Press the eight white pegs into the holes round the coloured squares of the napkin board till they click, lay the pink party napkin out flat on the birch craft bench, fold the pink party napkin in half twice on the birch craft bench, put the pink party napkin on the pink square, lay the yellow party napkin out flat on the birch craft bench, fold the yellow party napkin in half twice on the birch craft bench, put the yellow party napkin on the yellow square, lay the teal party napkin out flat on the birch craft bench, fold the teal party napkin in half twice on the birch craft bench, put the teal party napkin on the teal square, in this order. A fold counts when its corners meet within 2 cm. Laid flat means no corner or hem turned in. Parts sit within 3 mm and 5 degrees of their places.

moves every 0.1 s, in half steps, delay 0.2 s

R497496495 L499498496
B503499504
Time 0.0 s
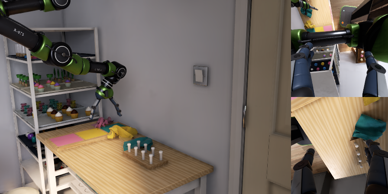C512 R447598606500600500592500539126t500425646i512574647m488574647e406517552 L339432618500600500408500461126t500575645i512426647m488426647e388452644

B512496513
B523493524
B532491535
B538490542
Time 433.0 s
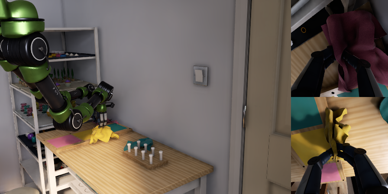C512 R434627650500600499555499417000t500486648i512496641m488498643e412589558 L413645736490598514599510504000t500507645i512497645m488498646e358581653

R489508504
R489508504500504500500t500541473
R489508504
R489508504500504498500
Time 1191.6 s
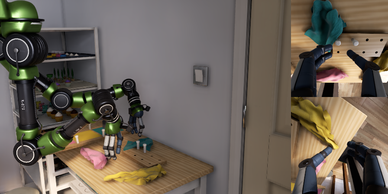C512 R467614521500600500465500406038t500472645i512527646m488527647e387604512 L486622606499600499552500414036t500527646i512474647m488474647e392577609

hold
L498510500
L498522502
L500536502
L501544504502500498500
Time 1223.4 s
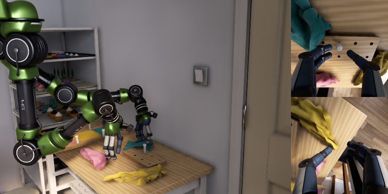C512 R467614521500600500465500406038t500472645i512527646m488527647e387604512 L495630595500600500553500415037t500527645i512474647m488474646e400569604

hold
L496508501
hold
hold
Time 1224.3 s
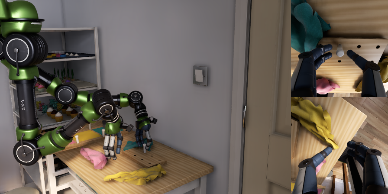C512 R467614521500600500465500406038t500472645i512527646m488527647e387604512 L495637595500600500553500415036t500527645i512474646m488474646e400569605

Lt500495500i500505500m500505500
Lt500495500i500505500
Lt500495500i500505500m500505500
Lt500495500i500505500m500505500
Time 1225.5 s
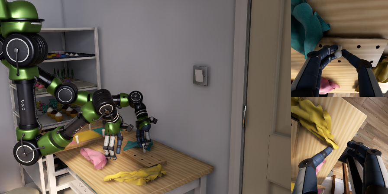C512 R467614521500600500465500406038t500472645i512527646m488527647e387604512 L495636595500600500553500415006t500512646i512488647m488490647e400569605

Lt500490496i500508497m500505497
hold
Li500508497
Lm500504499
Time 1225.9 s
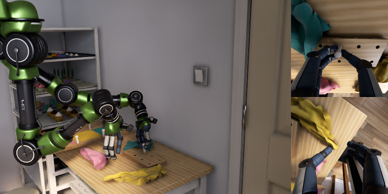C512 R467614521500600500465500406038t500472645i512527646m488527647e387604512 L495636595500600500553500415003t500510645i512488647m488491646e400569605

hold
hold
L496490501
L498484502
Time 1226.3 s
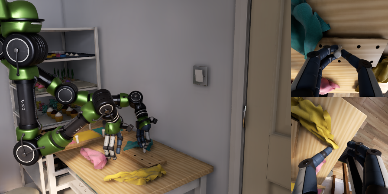C512 R467614521500600500465500406038t500472645i512527646m488527647e387604512 L495636595500600500553500415002t500509645i512489647m488492646e400569605

L498474500
L498468500
L498470500
L498474500
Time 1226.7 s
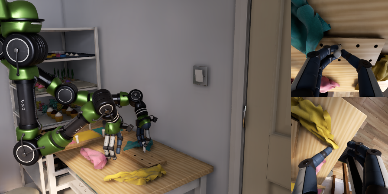C512 R467614521500600500465500406038t500472645i512527646m488527647e387604512 L495634595500600500553500415001t500509645i512489647m488492646e400569605

hold
hold
hold
hold
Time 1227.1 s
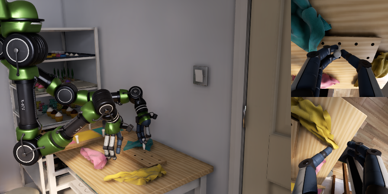C512 R467614521500600500465500406038t500472645i512527646m488527647e387604512 L495630595500600500553500415001t500509644i512489646m488493646e400569605

L497476505500496500500
L493456513500492500500
L489436526500486500500
L482430541502480500500
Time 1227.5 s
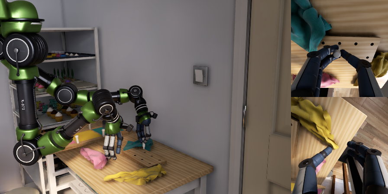C512 R467614521500600500465500406038t500472645i512527646m488527647e387604512 L495629596500600500554500416000t500508644i512489646m488493646e399569605

L473442562502474500500
L466464579500472500500
L463484593500470500500
L461494596500472500500
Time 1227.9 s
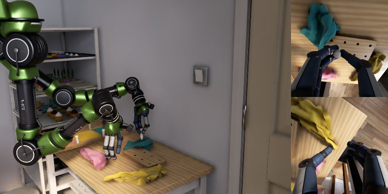C512 R467614521500600500465500406038t500472645i512527646m488527647e387604512 L492618603500600500563500423000t500508644i512489646m488493646e396573607

L461498596500470500500
L459498596500470500500
L459498594500470500500
L459498594500472500500
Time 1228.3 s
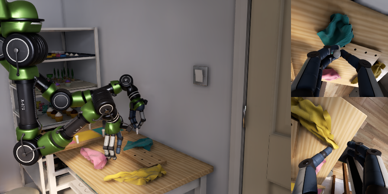C512 R467614521500600500465500406038t500472645i512527646m488527647e387604512 L486617619500600500576500435000t500508644i512489646m488493646e390578612

L459498596502472500500
L456498597502472500500
L456502597502470500500
L459502596500470500500
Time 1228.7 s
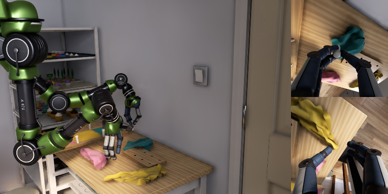C512 R467614521500600500465500406038t500472645i512527646m488527647e387604512 L480617635500600500586500448000t500508644i512490646m488493646e385582618

L463504597500470500500
L462504599500472500500
L462508599500472500500
L464510597500472500500
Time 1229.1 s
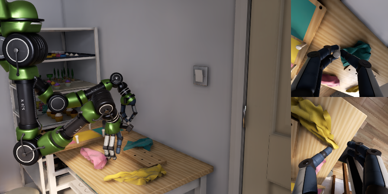C512 R467614521500600500465500406038t500472645i512527646m488527647e387604512 L473618651500600500593500464000t500508644i512490646m488493646e380584623

L465512595500472500500
L467510593502472500500
L470506580502476500500
L475504562502480500500
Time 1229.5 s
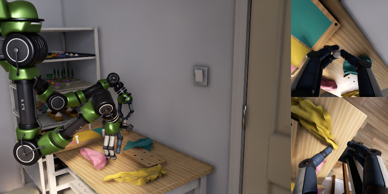C512 R467614521500600500465500406038t500472645i512527646m488527647e387604512 L467620668500600500598500479000t500508644i512490646m488493646e377584628

L484500538
hold
hold
hold
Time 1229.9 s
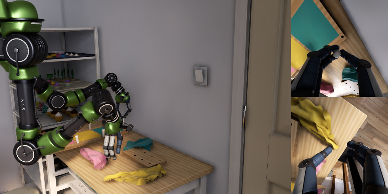C512 R466614521500600500465500406038t500472645i512527646m488527647e387604512 L464621678500600500599500490000t500508644i512490646m488493646e376583632

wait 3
L498500498
hold
hold
L500500498
L502504500502500498500
L504508503
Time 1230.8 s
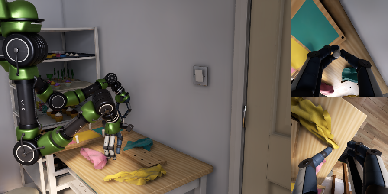C512 R466614521500600500465500406038t500472645i512527646m488527647e387604512 L463621678500600501600500490000t500507644i512490646m488493646e376583632

L503512505504500499500
L505512505504500499500
L505512505506500499500
L505510503
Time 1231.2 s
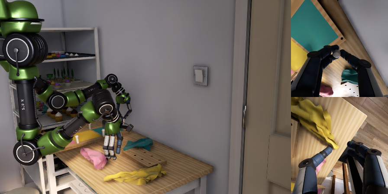C512 R466614521500600500465500406038t500472645i512527646m488527647e387604512 L464622678500600502600500490000t500507644i512490646m488493646e376583632

L505510503506498499500
L504510503
L503512505504500499500
L503512505504500499500
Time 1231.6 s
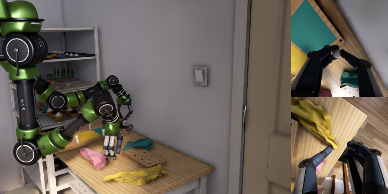C512 R466614521500600500465500406038t500472645i512527646m488527647e387604512 L466624679501600505600500491000t500507644i512490646m488493646e376583632

L503512505504500499500
L504510503
L504510503
L504512503502500500500t500497499i500504499m500501499
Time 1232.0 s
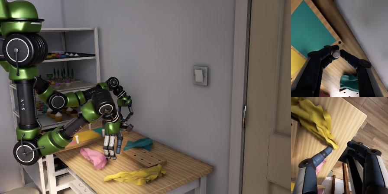C512 R466614521500600500465500406038t500472645i512527646m488527647e387604512 L466627680501600507600500491000t500507644i512490646m488493646e376583631

L504512503
L503512505
L502512502502500498500
L502512502
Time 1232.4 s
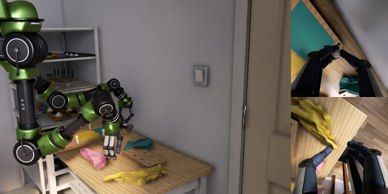C512 R466614521500600500465500406038t500472645i512527646m488527647e387604512 L467629681501600508600500491000t500507644i512490646m488493645e377583631

L500512502
L500510502
hold
hold
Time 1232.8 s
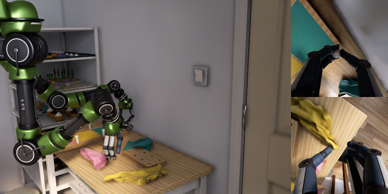C512 R466614521500600500465500406038t500472645i512527646m488527647e387604512 L468631681501600509600500491000t500507644i512490646m488493645e377583631

hold
hold
L498500500
L498504500
L498506500
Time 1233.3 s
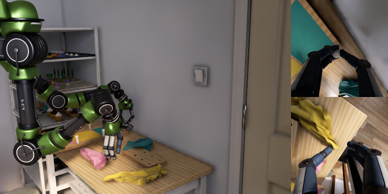C512 R466614521500600500465500406038t500472645i512527646m488527647e387604512 L468632681501600509600500491000t500507644i512490646m488493645e377583632

hold
L498504500
hold
L498504500
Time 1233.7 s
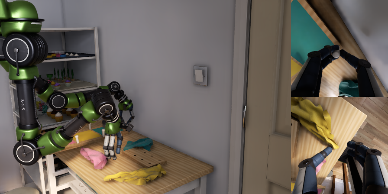C512 R466614521500600500465500406038t500472645i512527646m488527647e387604512 L468633681501600509600500491000t500507644i512490646m488493645e377583632

L498504500
L498504500
L498504498
L498504500
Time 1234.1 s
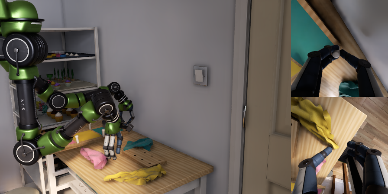C512 R466614521500600500465500406038t500472645i512527646m488527647e387604512 L468634682501600509600500491000t500507644i512490646m488493645e377583632

L498504500
L498504500
L498504500
L498504500
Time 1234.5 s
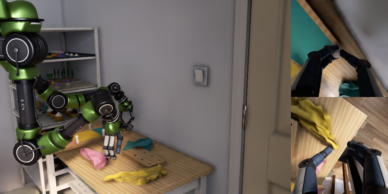C512 R466614521500600500465500406038t500472645i512527646m488527647e387604512 L468635681501600509600500491000t500507644i512490646m488493645e377583632

L498506500
Lt500496499i500505498m500502500
L498506500t500496498m500503499
L498506500t500495498i500506498
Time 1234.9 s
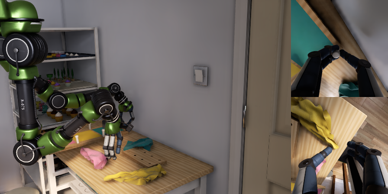C512 R466614521500600500465500406038t500472645i512527646m488527647e387604512 L468635681501600509600500491000t500506644i512491646m488493645e377583632

Lm500503499
hold
hold
hold
L498504498
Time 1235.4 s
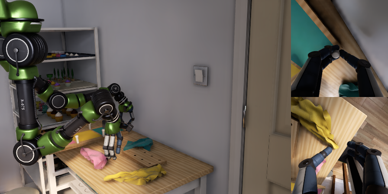C512 R466614521500600500465500406038t500472645i512527646m488527647e387604512 L468636681501600509600500491000t500506643i512491646m488494645e377583632

hold
L500506498
hold
L500506498
L500508498
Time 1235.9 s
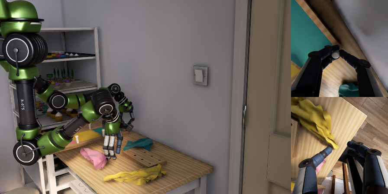C512 R466614521500600500465500406038t500472645i512527646m488527647e387604512 L468636681501600509600500491000t500505643i512491646m488494645e377583632

hold
L500508498
L500510498
L498510500
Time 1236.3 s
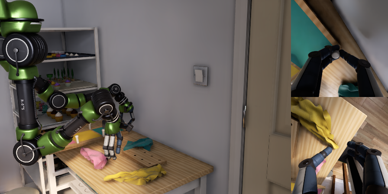C512 R466614521500600500465500406038t500472645i512527646m488527647e387604512 L469636681501600509600500491000t500505643i512492646m488494645e377582632

L498510500
L496510499
hold
hold
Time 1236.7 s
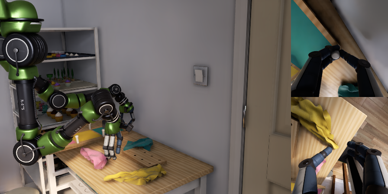C512 R466614521500600500465500406038t500472645i512527646m488527647e387604512 L469637681501600509600500491000t500505643i512493646m488495645e378582632

hold
L498510498t500500499i500501499m500499500
L500512498t500506501i500497500m500495501
L500514498t500509502i500494501m500492502
L498516500t500509503i500493502m500491503
L496516499i500493502m500490504
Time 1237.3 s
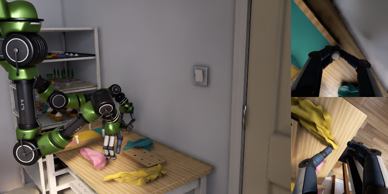C512 R466614521500600500465500406038t500472645i512527646m488527647e387604512 L469637681501600509600500491000t500506643i512493645m488495644e378582632

L494516501t500502501i500494502m500490504
L492516500i500494502
L492516500m500491503
L490518500m500490503
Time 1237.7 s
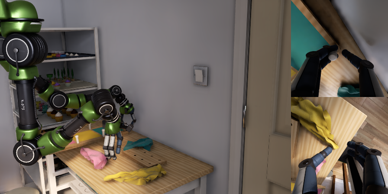C512 R467614521500600500465500406038t500472645i512527646m488527647e387604512 L470639681501600509600499491009t500515646i512487646m488490645e378582632

L490518500
Lm500490504
L492512500m500489504
Li500498501
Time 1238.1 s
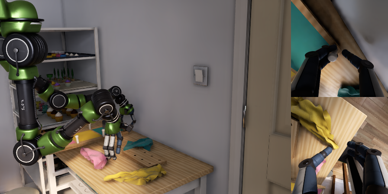C512 R467614521500600500465500406038t500472645i512527646m488527647e387604512 L469640681501600509600499491010t500515646i512485647m488489645e378582632

Lm500488505
Li500499501m500487505
Lt500501500i500501500m500491503
Lt500509500i500492499m500482501
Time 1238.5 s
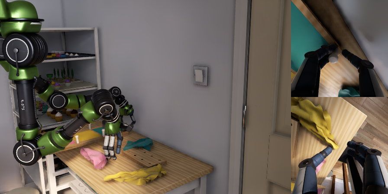C512 R467614521500600500465500406038t500472645i512527646m488527647e387604512 L469641681501600509600500491014t500515646i512483648m488484647e377582632

L496506499t500512500i500487498m500477500
Li500486498m500476500
L496506499i500495499m500481499
Li500501500
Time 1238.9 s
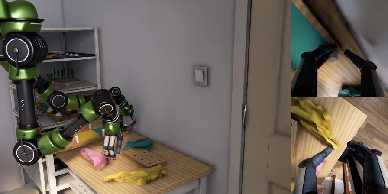C512 R467614521500600500465500406038t500472645i512527646m488527647e387604512 L469641681501600509600500491032t500523646i512475647m488474647e377582632

Lm500492500
L496504499500500500500m500497501
Lm500500501
Lm500502501
Lm500504501
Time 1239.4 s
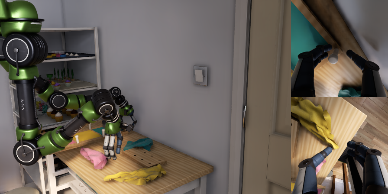C512 R466614521500600500465500406038t500472645i512527646m488527647e387604512 L469641681501600509600500491041t500527646i512474646m488463646e377582632

Lm500506501
L498504500m500507501
L498502500m500509501
L492496500m500510500
L487486502m500511500
L486470499496500499500m500509499
L488454498494500499500m500503499
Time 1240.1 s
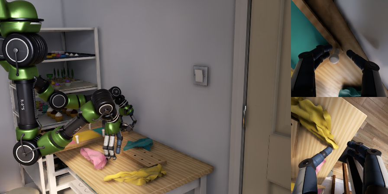C512 R466614521500600500465500406038t500472645i512527646m488527647e387604512 L468641681500600509600500491038t500527646i512474646m488469648e377582632

L491446496490500500500m500499499
L491446496488500500500
L486450497490500500500
L477458502492500500500
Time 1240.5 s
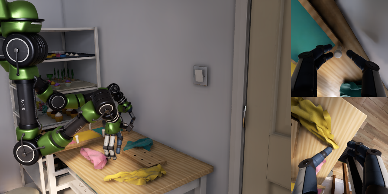C512 R466614521500600500465500406038t500472645i512527646m488527647e387604512 L466635681501600506600500491034t500527646i512474646m488476646e376583632

L466474508494500501500
L459488512
L459498512
L467502510
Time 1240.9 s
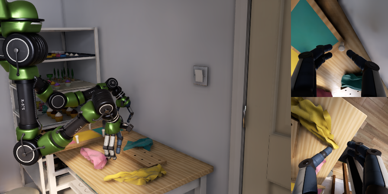C512 R467614521500600500465500406038t500472645i512527646m488527647e387604512 L463628681501600501600499491035t500527646i512474646m488474646e375583633

L480502506
hold
hold
hold
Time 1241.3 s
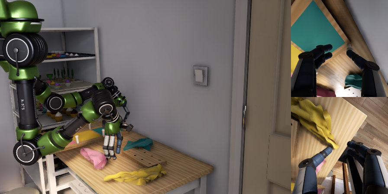C512 R466614521500600500465500406038t500472645i512527646m488527647e387604512 L458628683501600500600499491035t500527646i512474646m488474646e371585633

hold
L498500498
L500500498
L500502498
L500502500
L500504500
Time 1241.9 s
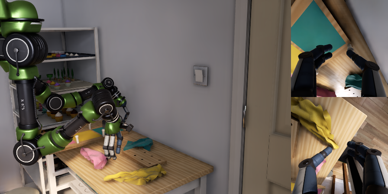C512 R466614521500600500465500406038t500472645i512527646m488527647e387604512 L458629683501600500600499491035t500527646i512474646m488474646e371585633

hold
L498504498
hold
L498502498
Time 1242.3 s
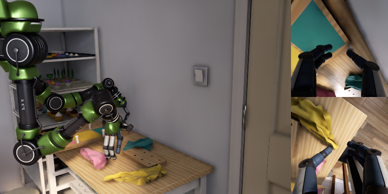C512 R466614521500600500465500406038t500472645i512527646m488527647e387604512 L458629683501600500600499491035t500527646i512474646m488474646e372585633

hold
L498502500t500501499
hold
Lt500502500
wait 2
L500502498
hold
L502504498
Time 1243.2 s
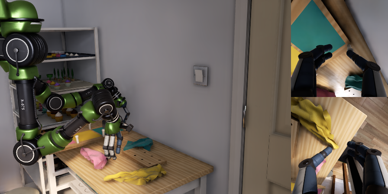C512 R466614521500600500465500406038t500472645i512527646m488527647e387604512 L458630683501600500600499491036t500527645i512474646m488474646e371585633

L502504498t500502501
L502504498
L502506498
hold
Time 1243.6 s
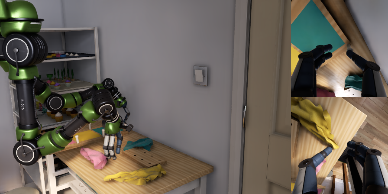C512 R466614521500600500465500406038t500472645i512527646m488527647e387604512 L458630683501600500600499491035t500526645i512474646m488474646e372585633

L498508498
L498510498t500504502
hold
L498512500
